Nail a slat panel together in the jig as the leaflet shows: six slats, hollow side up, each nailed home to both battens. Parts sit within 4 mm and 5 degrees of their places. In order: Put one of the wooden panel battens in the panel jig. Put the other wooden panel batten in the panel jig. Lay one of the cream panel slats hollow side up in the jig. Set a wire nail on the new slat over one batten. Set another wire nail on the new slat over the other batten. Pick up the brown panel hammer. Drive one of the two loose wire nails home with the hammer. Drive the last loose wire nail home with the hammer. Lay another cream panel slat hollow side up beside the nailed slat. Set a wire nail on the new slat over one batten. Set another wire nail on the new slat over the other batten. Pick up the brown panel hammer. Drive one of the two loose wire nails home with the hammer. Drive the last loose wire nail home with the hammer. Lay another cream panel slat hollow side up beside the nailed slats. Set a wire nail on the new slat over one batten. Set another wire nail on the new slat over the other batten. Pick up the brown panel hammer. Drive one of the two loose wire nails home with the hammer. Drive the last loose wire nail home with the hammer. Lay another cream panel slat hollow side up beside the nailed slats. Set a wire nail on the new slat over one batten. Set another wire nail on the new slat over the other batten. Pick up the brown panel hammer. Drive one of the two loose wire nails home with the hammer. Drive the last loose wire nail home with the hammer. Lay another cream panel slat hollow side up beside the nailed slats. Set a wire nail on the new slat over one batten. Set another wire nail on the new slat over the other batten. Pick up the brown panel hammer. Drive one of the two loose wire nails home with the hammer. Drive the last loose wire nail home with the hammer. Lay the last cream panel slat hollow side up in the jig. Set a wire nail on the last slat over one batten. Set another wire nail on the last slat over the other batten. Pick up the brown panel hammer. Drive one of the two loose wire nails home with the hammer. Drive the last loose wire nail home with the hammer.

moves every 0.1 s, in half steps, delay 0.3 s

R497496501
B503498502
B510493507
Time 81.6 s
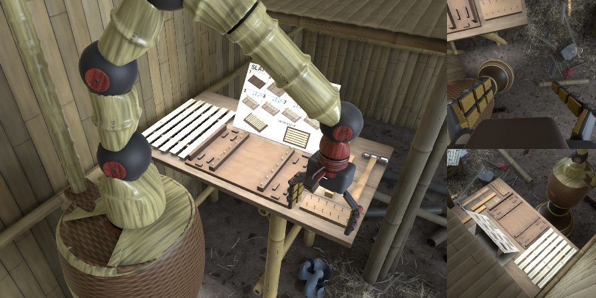C538 R558669398501600500575499433132e476535413

R500498500 B520487513
B529482519
B536477524
B540475527
B541474528
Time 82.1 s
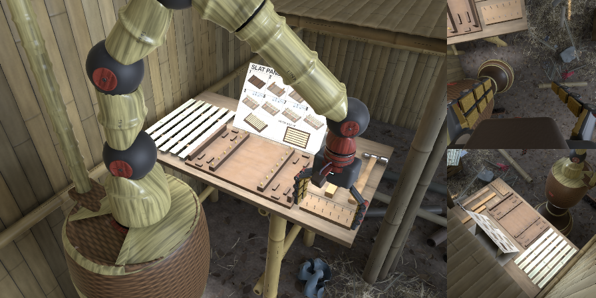C538 R564669403501600500576499435132e481535415

B540475527
B535478524
B527483519
B518488512
hold
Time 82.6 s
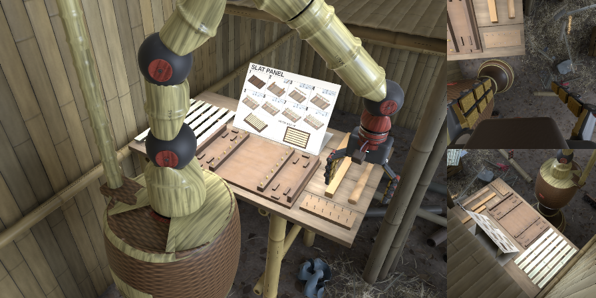C538 R587669421500600499582499442132e503535427

hold
hold
hold
hold
R501500501
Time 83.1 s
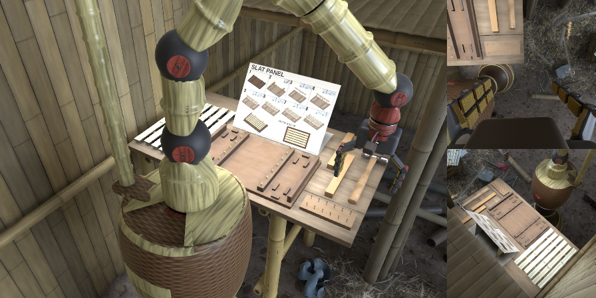C538 R595669429501600500584499445132e511535432

R496502499e503506500
R494512498e500518500
R496526499e503532500
R497538500e504542501
R497546500e507546501
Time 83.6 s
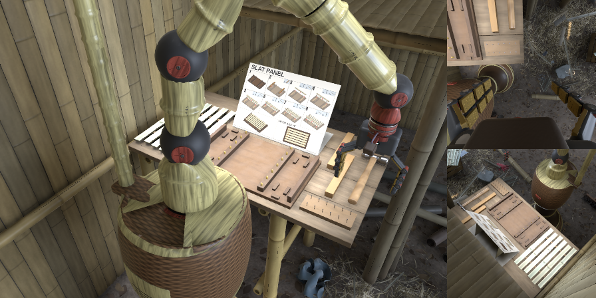C538 R595670429501600500584499445132e512535432

R497552500e508548499
R499546499e506546500
R497538497e503544500
R496536499e501542501
R497540500e504542501
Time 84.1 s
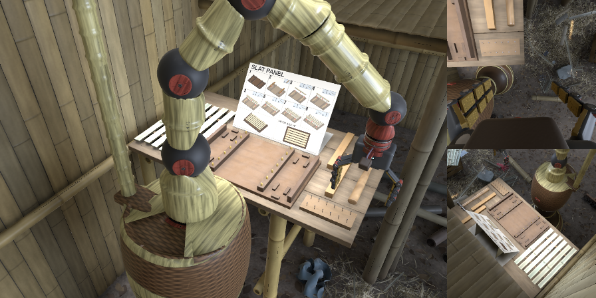C538 R595682429501600500584499445132e513546432

R497538500e504542501
R497534500e501542501
R497536500e500542500
R497538500e503544500
R499538499e503544500
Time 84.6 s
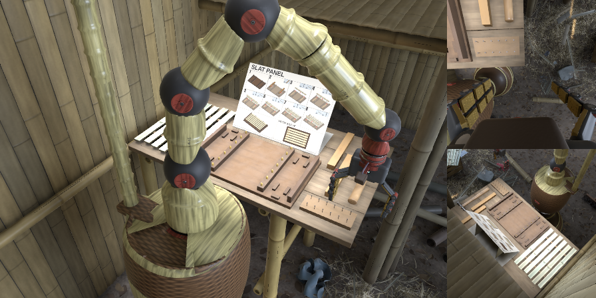C538 R595692429501600500584499445132e513557432

R499540499e503544500
R496540499e503544500
R496540499e503542500
R497538500e503542500
R497534500e501542501
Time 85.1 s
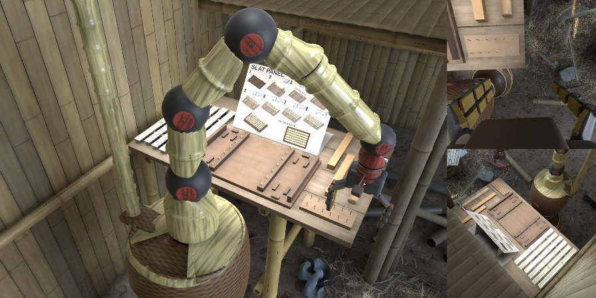C538 R595704429501600500584499445132e513568432

R497526500e497540500
R499514499e497528500
R499504499
hold
hold
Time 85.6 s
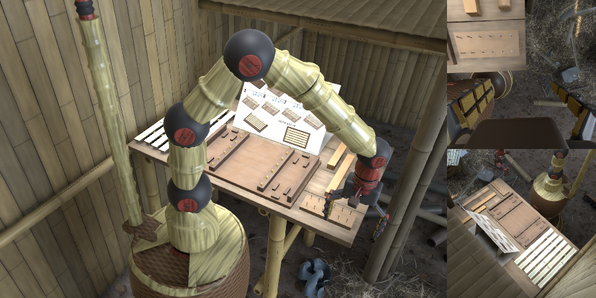C538 R595713429501600500584499445132e512579432

hold
hold
R497478500
R499458504500500500460
R503444530500500500460
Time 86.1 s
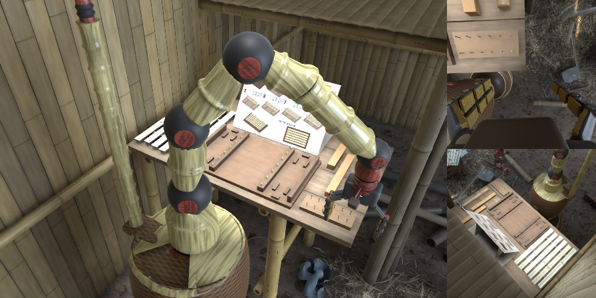C538 R595714429501600500584499445132e512580432

R509450556500500500460
R517470584
R520492598500500500460
R521506604501500501460
R522506602503500500460
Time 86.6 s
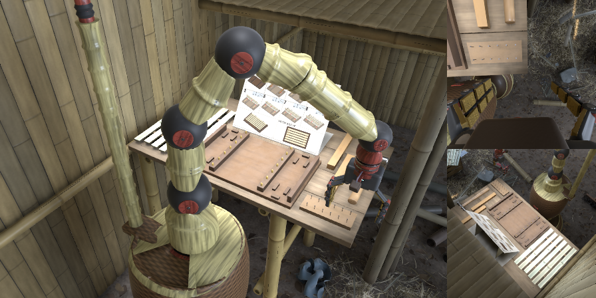C538 R596704435501600499584499445131e508578434

R519506602503500500460
R519504602501500499460
R521504604501500499460
R521506604503498500460
R521506604503498500466
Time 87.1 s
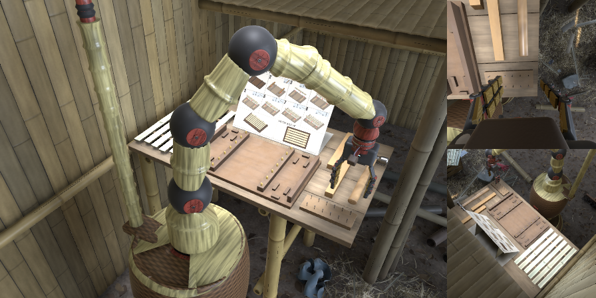C538 R602705465500600499583499445086e515580443

R522506602
R521504604
R521504604
R521504604
R522506602
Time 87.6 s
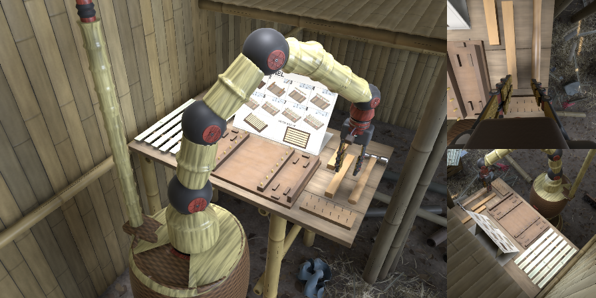C538 R609707492500600499584499446040e523586454

R521506604
R521504604
R521504604
R520506601
R519512594
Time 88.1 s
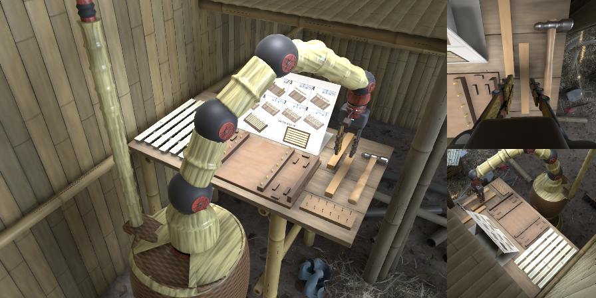C538 R614709517500600499584499446038e532595469

R516518578
R509528548
R503532518
R499520501
hold
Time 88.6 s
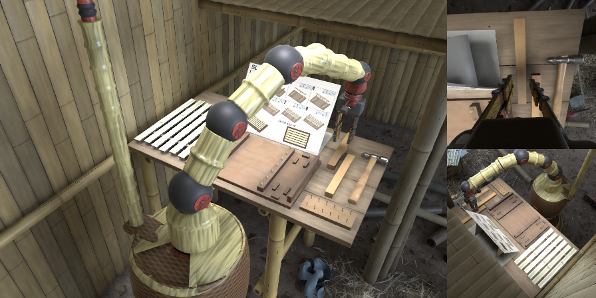C538 R620713544500600499584499445038e540607483

hold
hold
hold
hold
hold
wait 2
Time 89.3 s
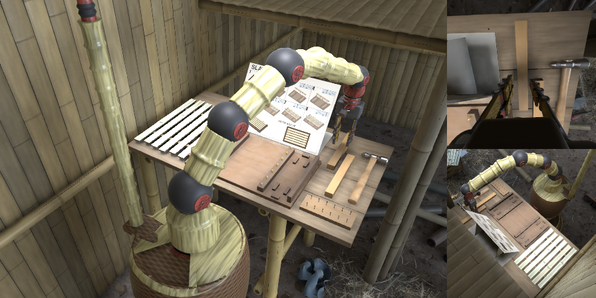C538 R620717545500600500584500446038e541610485

R496494499
hold
R496494499
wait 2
R496510496500502500500
R494524492
R495536490
R498536493
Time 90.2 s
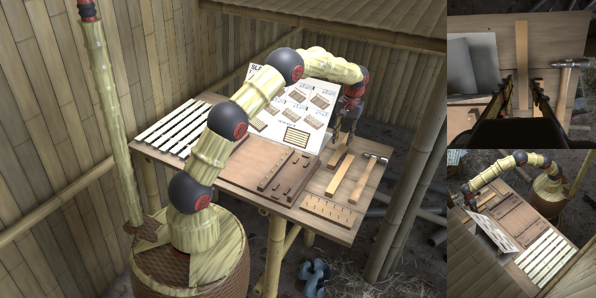C538 R620717545501600500584500446038e541610485

R497534497
R496526499
R496512499
hold
R499496499
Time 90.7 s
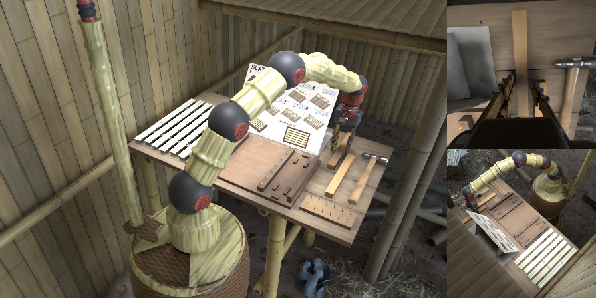C538 R619726544500600500583500445038e542613486

R499496499500502500462
hold
R497496500500500500500
hold
hold
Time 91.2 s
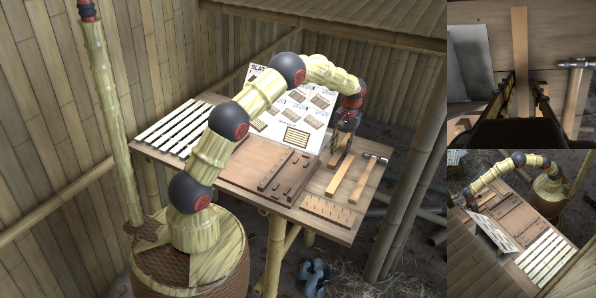C538 R619728544500600500583500445038e543613486

hold
hold
hold
hold
hold
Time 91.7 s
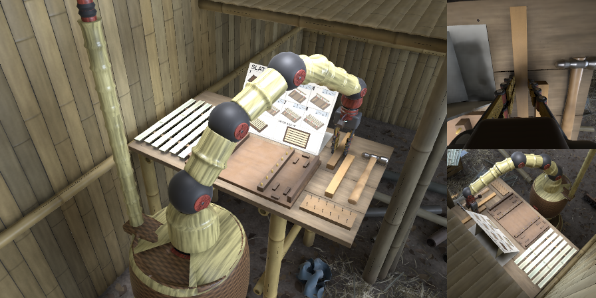C538 R619728544500600500583500444030e543613486

R499476499
R494456495
R480442472
R460446443
R446458423
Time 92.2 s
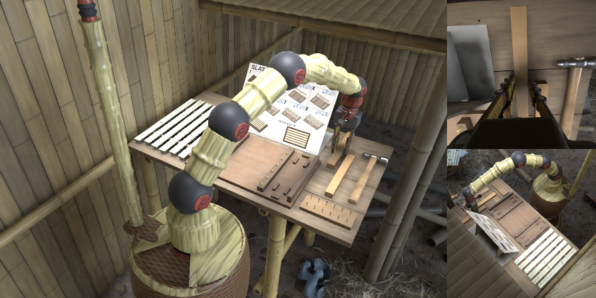C538 R619726544500600500583500444029e543613486

R441472413
R439482409
R438484410
R436482409
R438482408499498501500
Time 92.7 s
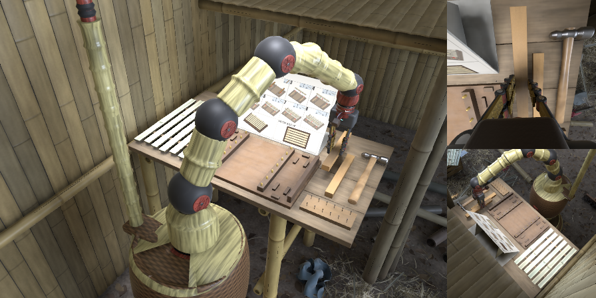C538 R608716527501600501583500444029e532598474

R439482409
R436484412
R426484432
R415486463
R408490507
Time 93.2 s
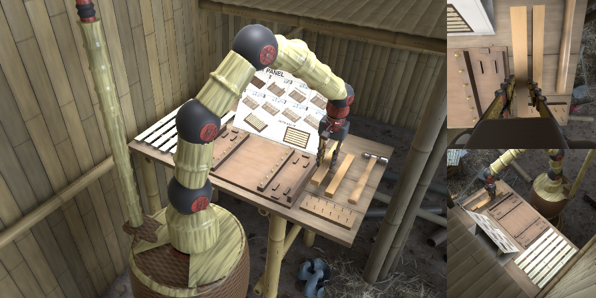C538 R592712503501600501584500445029e518585459

R406494543
R407498560
R406496561
R406496558
R406494558501500501500
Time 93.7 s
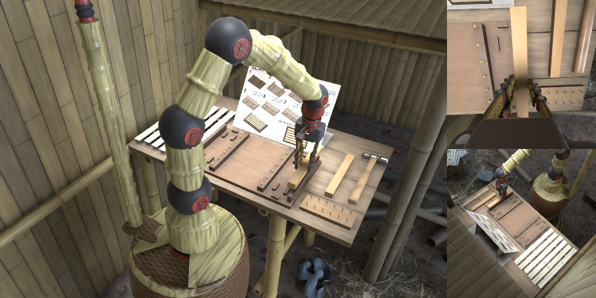C538 R570710501501600500584499445029e502579452

R407496560
R409496561
R407496560
R406496558
R407496560
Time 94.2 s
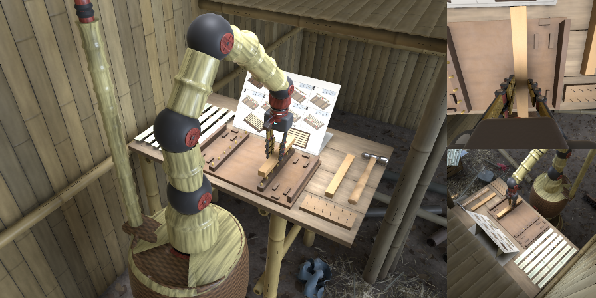C538 R545710517501600499584499445029e492577454

R409496558
R410496559
R407496560
R407496560
R409496558
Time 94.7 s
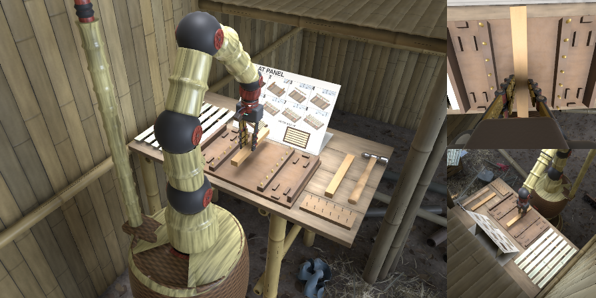C538 R523710531501600500584499445029e485577457

R412498558501500501500
R420504552
R443520538
R470536522
R491542508
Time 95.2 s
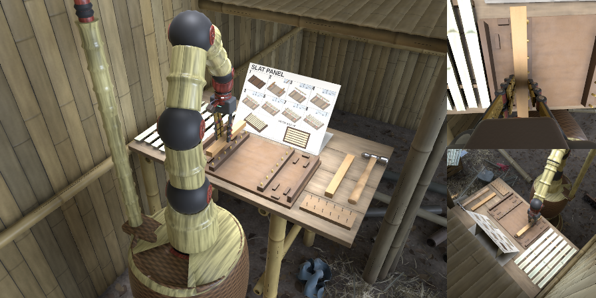C538 R497711548501600500584499445029e480578464

R497538500
R499522499
hold
R501494499500500500500
hold
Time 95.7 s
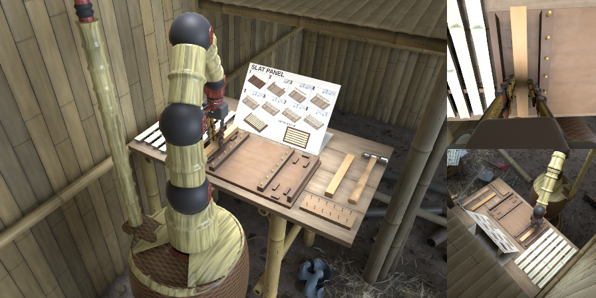C538 R491720552500600500584500445029e479582473

R500496497
hold
hold
hold
R501496499
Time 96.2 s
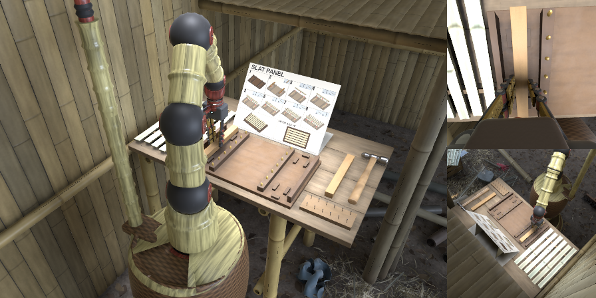C538 R491721552500600500584500445029e479582474

hold
R504496498
hold
R503498497
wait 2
R494496492
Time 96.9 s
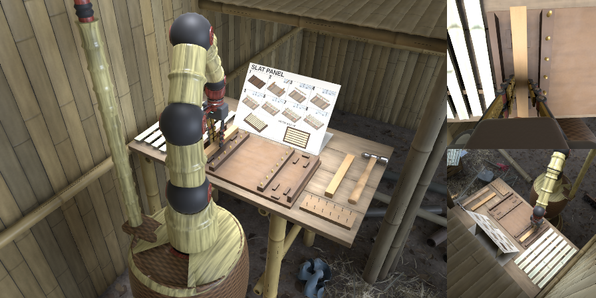C538 R491721552500600500584500445029e479582474

R488498489
R490498491
hold
hold
hold
